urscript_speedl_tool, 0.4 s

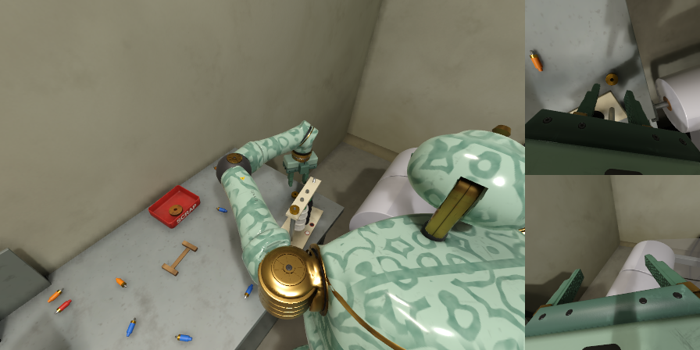R 582 587 701, 10 34 93, 99 -2 -10, 110. L 135 710 706, -1 100 -1, 97 1 26, 44. Base. Camera 1594, 0 69 72, 100 -1 0

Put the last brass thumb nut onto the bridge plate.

speedl(in_tool([0.000, 0.000, 0.000, 0.00, 0.00, 0.00]), a=5) # right
rq_move(0) # right
speedl(in_tool([-0.001, 0.001, 0.064, 0.00, 0.00, 0.00]), a=5) # left
rq_move(152) # left
set_base([0.000, 0.000, 0.000])
